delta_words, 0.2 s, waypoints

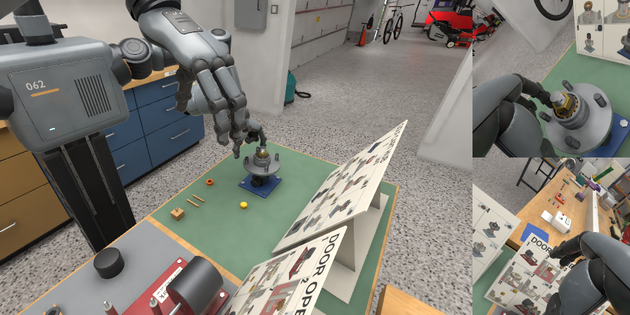R -41 148 321, 0 100 0, 78 0 -63, 96, tips 17 -13 122, 29 106 123, 6 107 125, -18 107 121. L 41 419 641, 2 100 1, -84 2 -54, 50, tips 16 -1 123, 28 -91 125, 6 -44 75, -13 -40 66. Camera 554, 0 57 82, 100 0 0

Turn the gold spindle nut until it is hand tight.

R right 1 down 1 near 2 tipaway 0 L right 15 near 10 tipaway 0 open 2t500499500i501495499m500499500r500500500
